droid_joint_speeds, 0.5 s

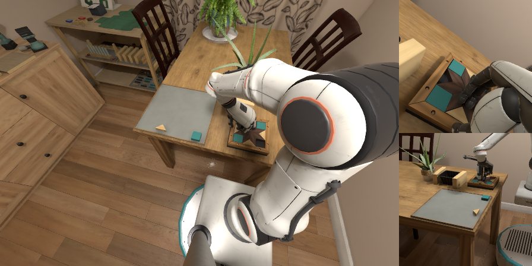R joints -30 9 120 -59 89 111, 462 86 61, 1 0 -100, -1 -100 0, 40, tips 21 33 177, 33 95 178, 9 95 178, -14 57 93, -30 56 83. Torso joints 377. Base. Camera 7 175 668, 50 14 -85, 27 -96 0

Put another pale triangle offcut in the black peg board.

[0.00, 0.00, 0.00, 0.00, 0.00, 0.00, 0.77, -0.002, 0.014, -0.002, 0.000, 0.000, 0.000, 0.000, 0.000, 0.000, 0.000, 0.000, 0.000, -0.001, -0.002, 0.005, 0.000, 0.000, 0.000, 0.000]
